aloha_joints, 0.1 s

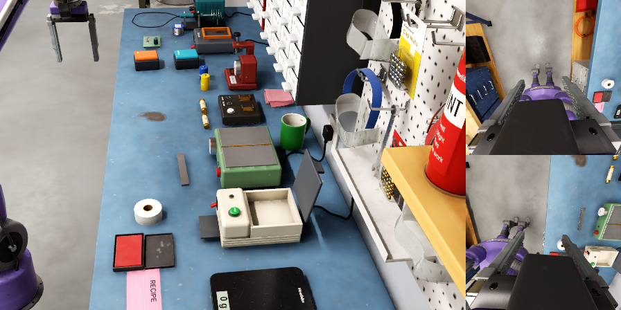R joints 32 1 50 4 83 -31, 317 -362 366, 1 -1 -100, -3 -100 1, 80. L joints -34 23 30 -4 84 35, 348 -42 406, 0 0 -100, 0 -100 0, 80. Torso joints 288. Camera -894 -584 932, 79 -12 -59, -13 -99 3
[-0.599, 0.393, 0.519, -0.076, 1.459, 0.602, 1.00, 0.562, 0.009, 0.869, 0.074, 1.440, -0.537, 1.00, 0.288]

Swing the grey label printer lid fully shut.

[-0.599, 0.395, 0.518, -0.076, 1.459, 0.603, 1.00, 0.686, -0.047, 0.924, 0.080, 1.408, -0.564, 1.00, 0.287]
